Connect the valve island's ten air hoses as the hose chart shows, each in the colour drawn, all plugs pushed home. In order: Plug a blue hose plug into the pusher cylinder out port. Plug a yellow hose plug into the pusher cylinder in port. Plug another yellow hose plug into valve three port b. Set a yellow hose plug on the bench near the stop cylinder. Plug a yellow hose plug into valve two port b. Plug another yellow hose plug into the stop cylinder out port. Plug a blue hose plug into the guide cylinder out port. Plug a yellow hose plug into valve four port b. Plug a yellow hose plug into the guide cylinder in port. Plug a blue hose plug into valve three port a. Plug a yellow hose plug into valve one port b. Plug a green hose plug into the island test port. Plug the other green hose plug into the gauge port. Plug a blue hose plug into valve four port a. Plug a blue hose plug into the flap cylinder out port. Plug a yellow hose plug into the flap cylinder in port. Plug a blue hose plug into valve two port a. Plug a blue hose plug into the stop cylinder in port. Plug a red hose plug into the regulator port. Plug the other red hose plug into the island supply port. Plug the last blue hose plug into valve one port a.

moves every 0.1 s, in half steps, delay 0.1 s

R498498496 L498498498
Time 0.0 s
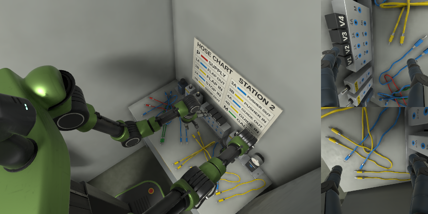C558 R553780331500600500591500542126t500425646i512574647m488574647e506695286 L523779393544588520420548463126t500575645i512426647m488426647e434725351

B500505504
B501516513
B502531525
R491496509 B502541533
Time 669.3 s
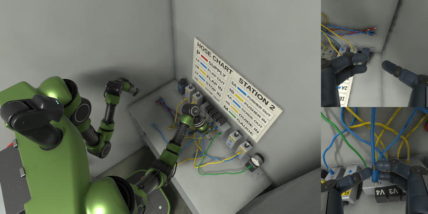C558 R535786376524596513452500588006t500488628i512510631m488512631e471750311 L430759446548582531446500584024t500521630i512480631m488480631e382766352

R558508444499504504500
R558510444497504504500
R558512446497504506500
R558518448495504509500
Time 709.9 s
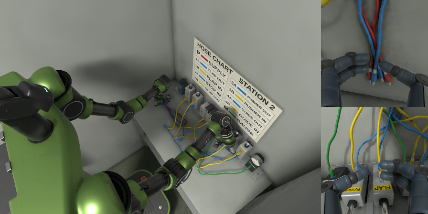C558 R558784353503600502446500584018t500482630i512516631m488517631e486734306 L471815451514599508412516455015t500517629i512484630m488484630e418741392

L498518498494500513500t500500501i500500501m500501500
L498512498495500509500m500500501
Lm500499501
hold
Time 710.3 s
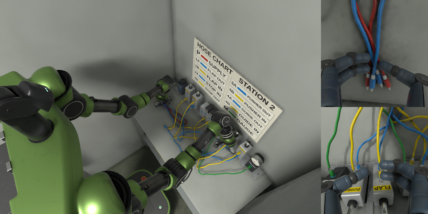C558 R558784353503600502446500584018t500482630i512516631m488517631e486735306 L470819451507600504411508454015t500517630i512484631m488485631e424736397

hold
Lt500495500i500505500m500505500
hold
Lt500495500i500506500m500506500
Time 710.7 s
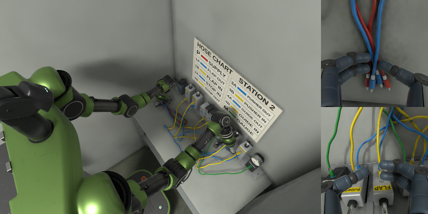C558 R558784353503600502446500584018t500482630i512516631m488517631e486735306 L470819451506600504411507454011t500515630i512486631m488486631e425735398

Lt500494500i500506500m500506500
Lt500494499i500506499m500506499
Lt500494499i500507499m500506499
Lt500499498i500507498m500506499
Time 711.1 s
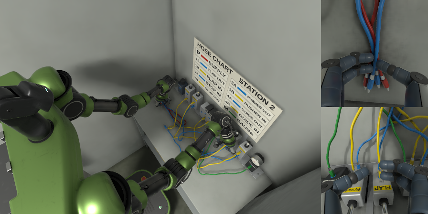C558 R558784353503600502446500584018t500482630i512516631m488517631e486734306 L470819451506600504411507454003t500511631i512490632m488491632e425735398

Lt500496498i500503498m500502499
Lt500493495i500505496m500504497
Lt500490494i500506495m500506496
Lt500489494m500507496
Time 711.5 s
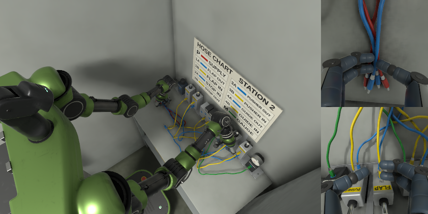C558 R558784353503600502446500584018t500482630i512516631m488517631e486734306 L470819451506600504411507454002t500511631i512491632m488492631e425735398

Li500507496
hold
L500494496502500498500
L498488496503500494500
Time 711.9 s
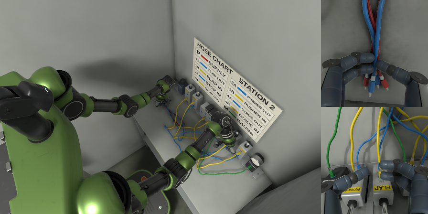C558 R558784353503600502446500584018t500482630i512516631m488517631e486734306 L470819451507600504412508454001t500510630i512491632m488493631e424735398

L493480495507500489500
L491474495508500487500
L491474495508500487500
L494478497507500489500
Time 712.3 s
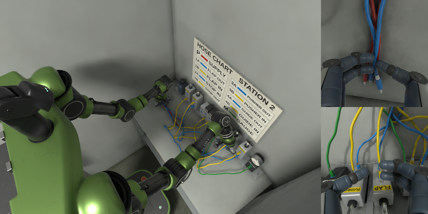C558 R558784353503600502446500584018t500482630i512516631m488517631e486735306 L470816451513599508412515455000t500509630i512491632m488493631e420739394

L494484497505500491500
L496490497
L498492496502500498500
L498496496
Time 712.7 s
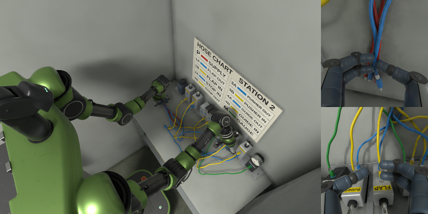C558 R558784353503600502446500584018t500482630i512516631m488517631e486734306 L469813450518598510413520455000t500509630i512491632m488492631e416742390

hold
hold
hold
hold
L502510500497500506500
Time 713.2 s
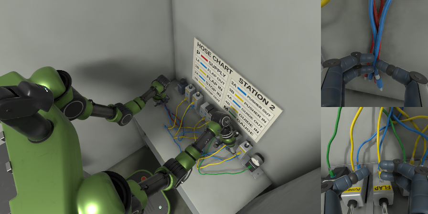C558 R558784353503600502446500584018t500482630i512516631m488517631e486734306 L469813450518598510413520455000t500509630i512491632m488493631e415743390

L506520499494500513500
L508528501490500517500
L506526499488500518500t500492495
L504516498t500495496i500504497m500503498
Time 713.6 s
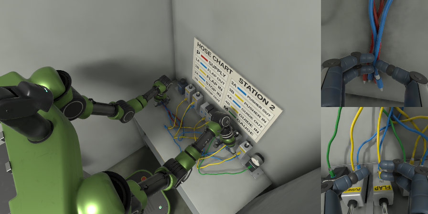C558 R558784353503600502446500584018t500482630i512516631m488517631e486734306 L470818450510599506412512454000t500509630i512491632m488493631e422737396

Lt500502498i500497498m500496499
Lt500507499i500493499m500492500
Lt500508500i500493500m500491500
Li500494500
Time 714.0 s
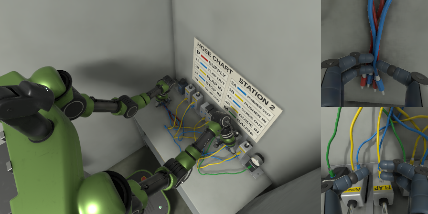C558 R558784353503600502446500584018t500482630i512516631m488517631e485735306 L470819450506600503412507454008t500513629i512487630m488488630e424736397

Li500498500m500497500
hold
hold
L498494498t500499500
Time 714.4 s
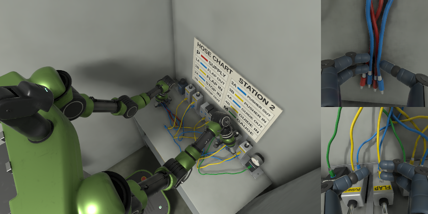C558 R558784353503600502446500584018t500482630i512516631m488517631e486734306 L470819450506600503412507454017t500518630i512484630m488484630e424736397

L498490498502500498500
hold
L498494496502500498500
hold
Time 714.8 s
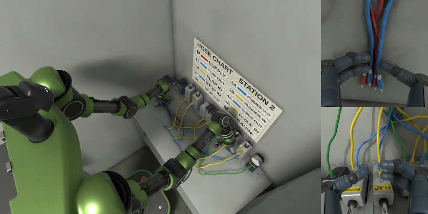C558 R558784353503600502446500584018t500482630i512516631m488517631e486735306 L470818450507600504412508454016t500517630i512484630m488484630e423736397

hold
hold
hold
L509498489501500496500t500503500i500497500m500497500
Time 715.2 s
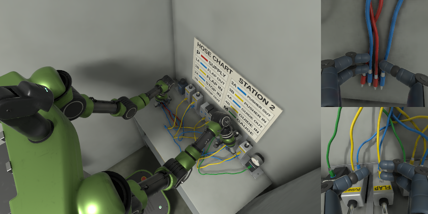C558 R558784353503600502446500584018t500482630i512516631m488517631e486734306 L470818450508600504412509454016t500517630i512484630m488484630e423737396

L522498479503498494500t500504500i500496500m500496500
L532498468507496489500t500506500i500494500m500494500
L535500461506496487500m500496500
L528506466
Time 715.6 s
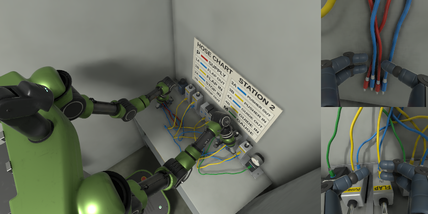C558 R558784353503600502446500584018t500482630i512516631m488517631e486734306 L474818447512599507413514453025t500522630i512480630m488479631e422738394

L519510475
L510512487502498498500
L505510493
L504506501500500498500
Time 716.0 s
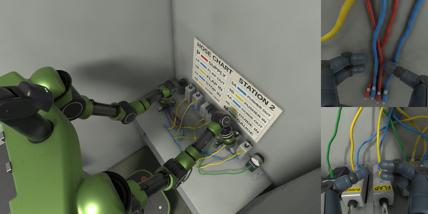C558 R558784353503600502446500584018t500482630i512516631m488517631e486734306 L478820443515598509414517452028t500523630i512478630m488478631e422740391

L505500509500502498500
L507498521502506498500
L506498530503508496500
L502498536503510494500
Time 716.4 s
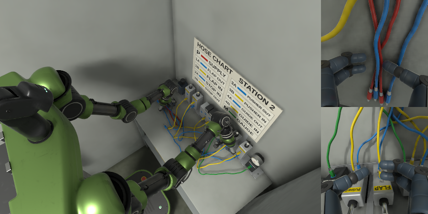C558 R558784353503600502446500584018t500482630i512516631m488517631e486734306 L479820445516598509413519454028t500523629i512478630m488478631e423739392

L499498538503510494500t500501500
L497498543503510494500
L498498545503510494500
L497498543503510494500
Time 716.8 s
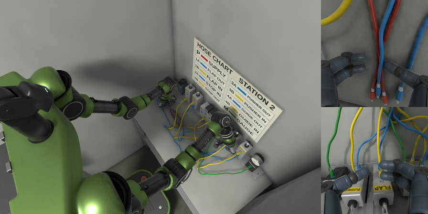C558 R558784353503600502446500584018t500482630i512516631m488517631e486734306 L479820453521597509411523460028t500523629i512478630m488478631e424736396

L497496539503510494500t500501501
L495492523503508496500
L492486503
L489478489500500502500t500498499i500502499m500502499
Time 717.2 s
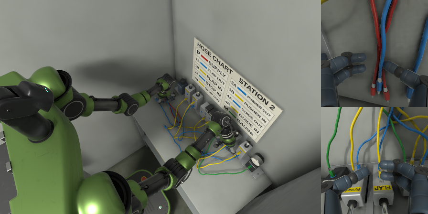C558 R558784353503600502446500584018t500482630i512516631m488517631e486734306 L479820459524597509410526465029t500524630i512478630m488478631e425734400

L484474482499496504500t500495498i500504499m500504499
L488478485t500499500i500500501m500500501
Lt500498500i500501500m500501500
Lt500501501i500499501m500499501
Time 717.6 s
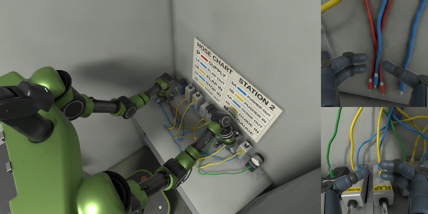C558 R558784353503600502446500584018t500482630i512516631m488517631e486735306 L477816457523597509410524464024t500521629i512480630m488480630e422737397

hold
hold
L493498495500498502500t500496500i500504500m500504500
L485496494499498504500t500498499i500502499m500502499
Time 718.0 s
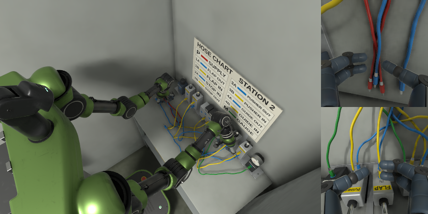C558 R558784353503600502446500584018t500482630i512516631m488517631e486734306 L477816457522597509410524464025t500521629i512479631m488479631e422737397

L474496489497496508500t500497500i500503500m500503500
L466498488495494511500t500498499i500502499m500502499
L464500486494494513500t500496498i500503499m500503499
L462502487494494513500t500499500i500501500m500501500
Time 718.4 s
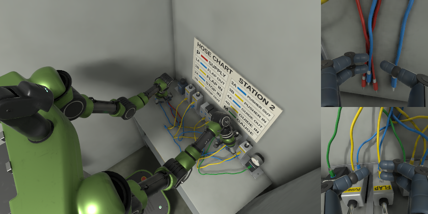C558 R558784353503600502446500584018t500482630i512516631m488517631e486735306 L472816455517598507410519461018t500518629i512482630m488483630e421738396

L464502486494494515500t500498499i500502499m500502499
L464504486494492515500t500501502i500500501m500500501
L468508488496494513500
L473516491495496509500
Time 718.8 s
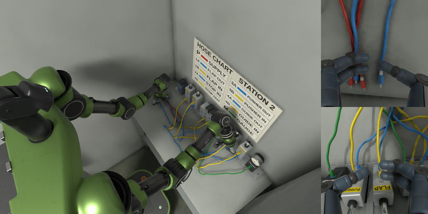C558 R558784353503600502446500584018t500482630i512516631m488517631e486734306 L466817453508600504410509456016t500517629i512484630m488484630e420738396

L481522492497498506500
L491522495
L498518496
L500512498
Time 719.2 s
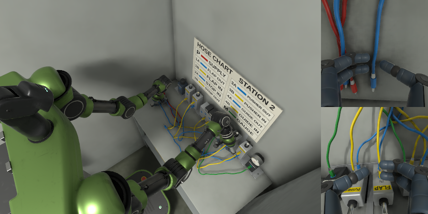C558 R558784353503600502446500584018t500482630i512516631m488517631e486734306 L463821452504600502411505455017t500517630i512483631m488484631e421737397

L500506498
hold
Lt500501501
Lt500497501i500504500m500505500
Lt500496501i500505500
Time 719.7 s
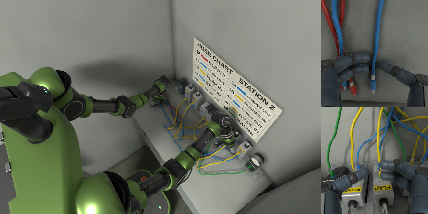C558 R558784353503600502446500584018t500482630i512516631m488517631e486734306 L463821452504600502411505455016t500517629i512483631m488484631e421737398

Li500505500m500505500
Lt500497501i500505500m500505500
Lt500497501i500505500m500505500
Lt500497502i500505500m500505500
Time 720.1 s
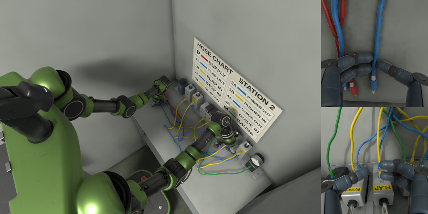C558 R558784353503600502446500584018t500482630i512516631m488517631e486734306 L463822452504600502411505455006t500512628i512489631m488489631e421737398

Lt500497502i500505500m500506500
Lt500496501i500506499m500506499
Lt500501500i500506499m500507499
Lt500499499i500502498m500503498
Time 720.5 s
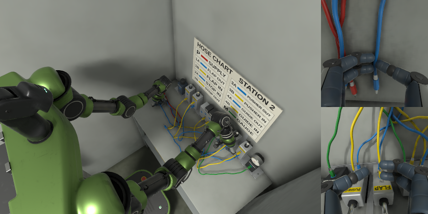C558 R558784353503600502446500584018t500482630i512516631m488517631e486734306 L463821452504600502411505455001t500510630i512492632m488492632e421737398

Lt500496498i500504497m500505497
Lt500493497i500505496m500506496
Lt500491496i500507496m500507496
hold
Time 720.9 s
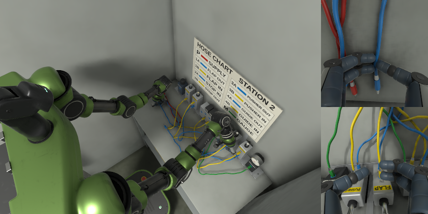C558 R558784353503600502446500584018t500482630i512516631m488517631e486734306 L463821452504600502411505455000t500511629i512493631m488494632e421737398

hold
hold
L498500498501500496500
L496494497503500494500
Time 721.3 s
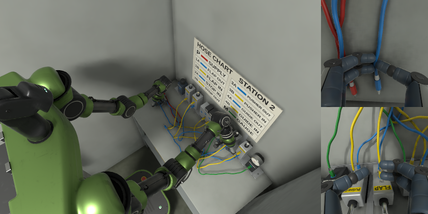C558 R558784353503600502446500584018t500482630i512516631m488517631e486734306 L463821452504600502411505455000t500510629i512493631m488494632e421737398

L494486497505500491500
L491478495507500489500
L491474495509500489500
L493476495509500489500
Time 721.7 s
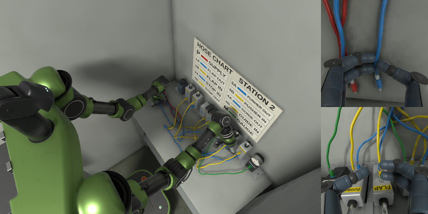C558 R558784353503600502446500584018t500482630i512516631m488517631e486735306 L462819452510599505411511455000t500510629i512493631m488494632e416741393

L496482497
L498488496503500496500
hold
hold
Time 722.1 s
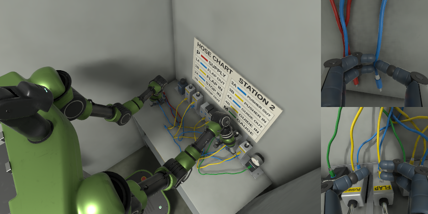C558 R558784353503600502446500584018t500482630i512516631m488517631e486734306 L462816452514599509412516456000t500510629i512493631m488494632e413743390

hold
hold
L494494497505500495500
L489490495509498491500
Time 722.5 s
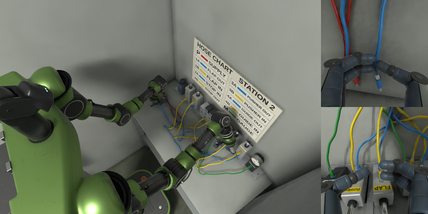C558 R558784353503600502446500584018t500482630i512516631m488517631e486734306 L462816452515599509412517456000t500510629i512493631m488494632e413743390

L481480494515498488500
L475468493519498488500
L467460492523498491500
L465456490523496493500
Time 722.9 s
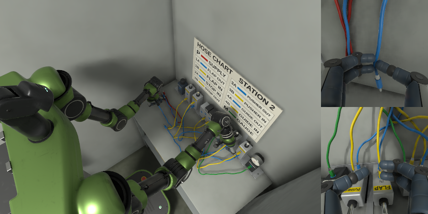C558 R558784353503600502446500584018t500482630i512516631m488517631e486734306 L458812451521596518414527457000t500510629i512493631m488494632e407747384

L464454488523496493500
L466452484523496493500
L465452480522496495500
L465452478522496497500
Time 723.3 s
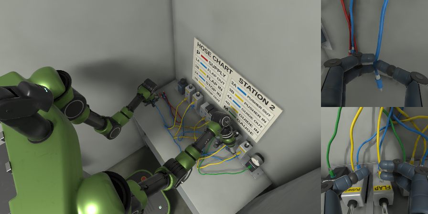C558 R558784353503600502446500584018t500482630i512516631m488517631e486734306 L452804450525591533416537460000t500510629i512493631m488494632e398751374

L467452478520498500500
L469454478520500501500
L471452479520500501500
L473452479518502502500
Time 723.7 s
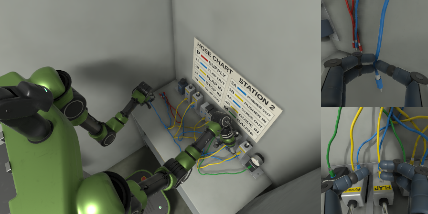C558 R558784353503600502446500584018t500482630i512516631m488517631e486734306 L446794446525585546417543465000t500510629i512493631m488494632e390753363

L475450479518504500500
L479448478518506502500
L483446476518508502500
L487448475516508502500
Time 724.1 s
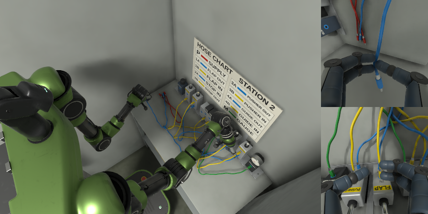C558 R558784353503600502446500584018t500482630i512516631m488517631e486734306 L442786443526581553416546471000t500510629i512493631m488494632e385753358

L491454475514510502500
L493462479510510503500
L496472482508508503500
L497478488506506501500
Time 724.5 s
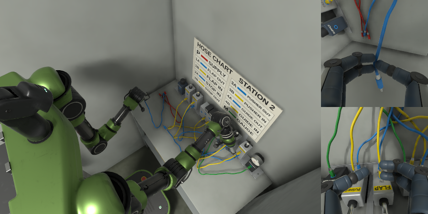C558 R558784353503600502446500584018t500482630i512516631m488517631e486734306 L441778439528576558414547480000t500510629i512493631m488494632e381753354

L497486492
hold
hold
hold
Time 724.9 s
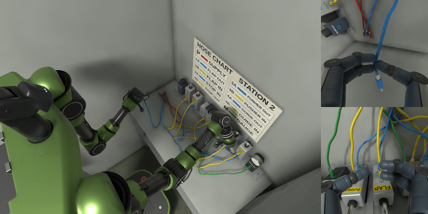C558 R558784353503600502446500584018t500482630i512516631m488517631e486734306 L440776438529575559413547483000t500510629i512493631m488494632e379753353

L501496492504502498500
L506490483507506495500
L514482466508514497500
L520474453504522503500
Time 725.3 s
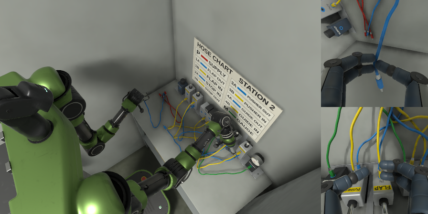C558 R558784353503600502446500584018t500482630i512516631m488517631e486734306 L441775437531573560414549486000t500510629i512493631m488494632e378753351

L527472440505526507500
L530472436505528507500
L532476434505528505500
L532478434504530503500
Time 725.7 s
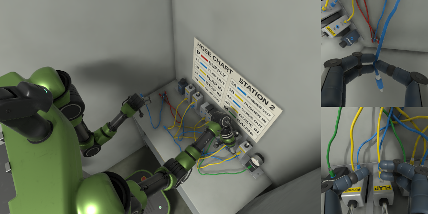C558 R558784353503600502446500584018t500482630i512516631m488517631e486734306 L446770426538573557411545502000t500510629i512493631m488494632e373752350

L534482435506530503500
L536486435506530503500
L536490435504528503500
L538492435504528501500
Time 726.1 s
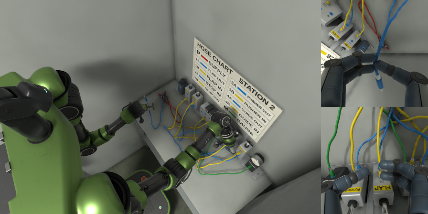C558 R558784353503600502446500584018t500482630i512516631m488517631e486734306 L453767414546572552412542520000t500510629i512493631m488494632e369751351

L540492435504528501500
L540492435504530501500
L540494435502530502500
L540498436502530504500
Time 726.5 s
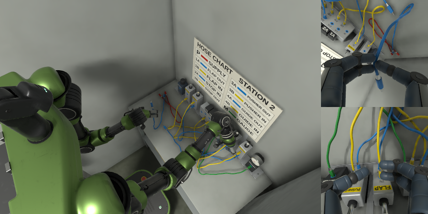C558 R558784353503600502446500584018t500482630i512516631m488517631e486734306 L461766402554571545416540536000t500510629i512493631m488494632e367751354

L540500436500530504500
L540498436500530504500
L543498438499532506500
L545500440497534508500
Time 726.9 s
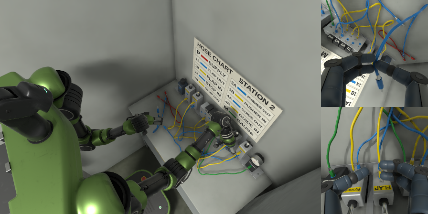C558 R558784353503600502446500584018t500482630i512516631m488517631e486734306 L468766391559572536423538551000t500510629i512493631m488494632e369752357

L548502446493534509500
L550504451491534511500
L549504458491534511500
L547506460491532511500
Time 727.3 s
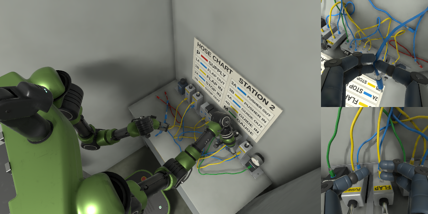C558 R558784353503600502446500584018t500482630i512516631m488517631e486734306 L479767380560578518434535567000t500510629i512493631m488494632e378753359

L542506467491528511500
L537504471491524509500
L528502480493518507500
L520502485495514505500
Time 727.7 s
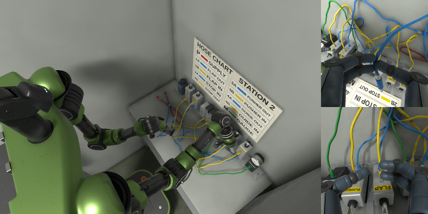C558 R558784353503600502446500584018t500482630i512516631m488517631e486734306 L485768375557582506443534574000t500510629i512493631m488494632e384753358

hold
L503500496
hold
hold
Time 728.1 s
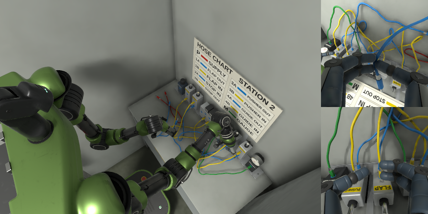C558 R558784353503600502446500584018t500482630i512516631m488517631e486734306 L487768373556583502446535576000t500510629i512493631m488494632e388753358

hold
hold
hold
L496498500
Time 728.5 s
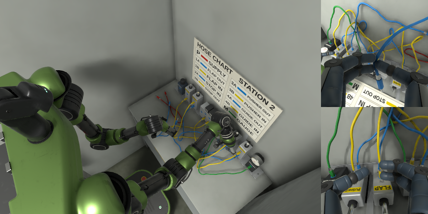C558 R558784353503600502446500584018t500482630i512516631m488517631e486734306 L487768373556583502446535576000t500510629i512493631m488494632e388753358

hold
hold
hold
L502502502498504502500
